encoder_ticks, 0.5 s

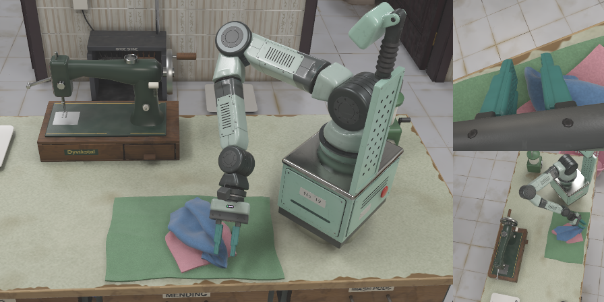R joints 0 82 50 135 13 -16 62, 100 333 864, -40 63 -67, 84 54 0, 29. Camera -509 1120 1951, 49 -62 -61, -76 -65 5
2053,2986,2614,3580,2196,1869,2753,29

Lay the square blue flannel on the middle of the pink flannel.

2066,2935,2639,3609,2220,1884,2768,46
